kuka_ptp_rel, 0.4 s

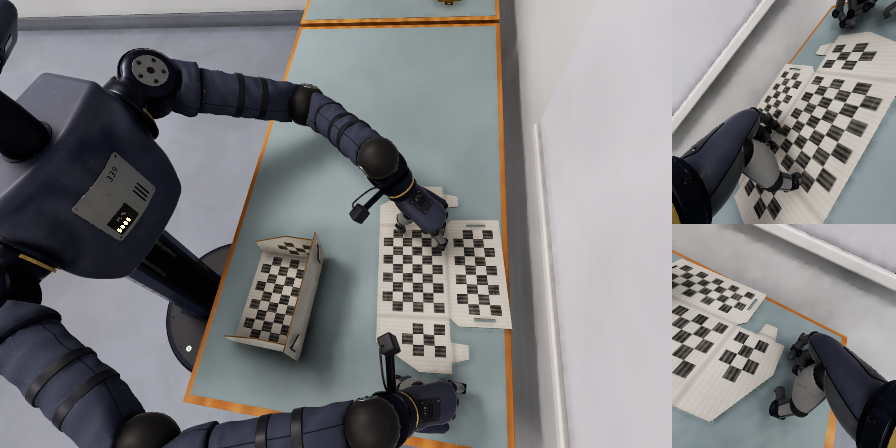R joints 74 20 -71 53 -100 58 -161, 709 -88 6, -22 29 -93, 95 27 -14, 29, tips 16 17 107, 16 77 108, 6 44 74, -10 40 66, -22 39 60. L joints 51 33 -43 92 40 -78 27, 634 178 16, -1 0 -100, -98 21 1, 47, tips 15 -4 123, 14 -89 124, 6 -44 75, -10 -40 66, -21 -39 59. Torso joints 630. Camera 685 -177 764, -28 39 -88, 93 34 -14

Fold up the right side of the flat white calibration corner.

R: PTP_REL {A1 -0.40, A2 -1.09, A3 -0.37, A4 -0.84, A5 -0.39, A6 -0.68, A7 0.29}
R: GRIP(28.4)
L: PTP_REL {A1 -0.96, A2 0.00, A3 -0.18, A4 -0.71, A5 -0.42, A6 1.35, A7 -0.30}
L: GRIP(47.5)
L: SET_thumb({thumb_x -2.2, thumb_y -0.1, thumb_z 0.0})
